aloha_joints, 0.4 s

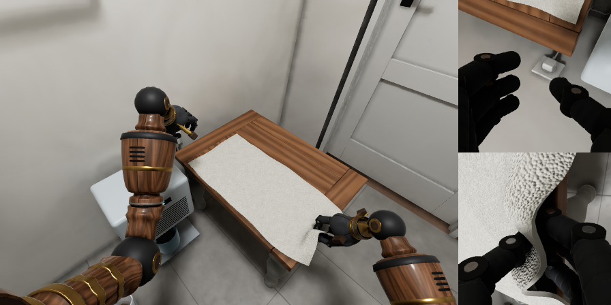R joints -6 25 106 43 -75 141, 489 -276 474, 35 35 -87, -61 -61 -50, 2, tips 0 -7 146, 23 -4 144, 0 12 149, -23 -3 144. L joints 33 -5 96 -1 -95 -39, 708 188 700, 57 -7 -82, -62 62 -48, 26, tips 0 23 145, 23 -21 146, 0 -21 146, -23 -21 146. Torso joints 469. Head 3 46. Camera 131 4 1194, 70 3 -72, 5 -100 0
[0.579, -0.091, 1.677, -0.021, -1.650, -0.673, 0.21, 0.000, 0.023, 0.145, 0.023, -0.021, 0.146, 0.000, -0.021, 0.146, -0.023, -0.021, 0.146, -0.110, 0.430, 1.856, 0.758, -1.309, 2.453, 0.01, 0.000, -0.007, 0.146, 0.023, -0.004, 0.144, 0.000, 0.012, 0.149, -0.023, -0.003, 0.144, 0.469, 0.050, 0.798]

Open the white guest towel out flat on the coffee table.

[0.581, -0.089, 1.676, -0.019, -1.651, -0.673, 0.21, 0.000, 0.023, 0.145, 0.023, -0.021, 0.146, 0.000, -0.022, 0.147, -0.023, -0.021, 0.146, -0.069, 0.410, 1.888, 0.705, -1.422, 2.493, 0.00, 0.000, 0.025, 0.124, 0.023, -0.014, 0.138, 0.000, -0.013, 0.137, -0.023, -0.012, 0.138, 0.468, 0.050, 0.799]
